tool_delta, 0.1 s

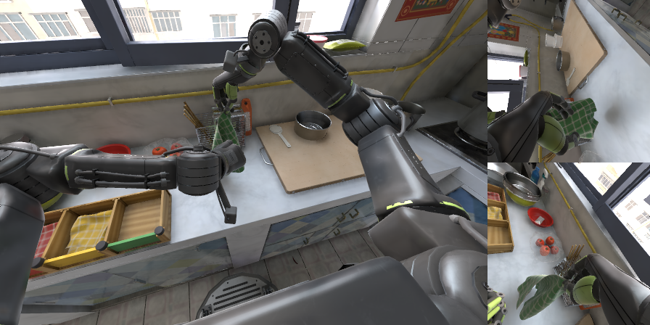R -48 266 450, 0 100 0, -83 -1 56, 0, tips 20 51 120, 24 59 126, 5 39 117, -10 43 56, -22 42 51. L -59 375 322, -38 77 51, -80 0 -59, 34, tips 16 -24 123, 24 -73 125, 6 -73 125, -10 -40 66, -22 -39 59. Base. Head -15 48. Camera 599, 0 74 67, 100 0 0

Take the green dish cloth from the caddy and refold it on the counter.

R500500500500500513500t500521487i496478491m500500500r500500500l500500500 L501490507498495497504t500503501i500500500m500500500r500500501l500500500 B500500500 E499500
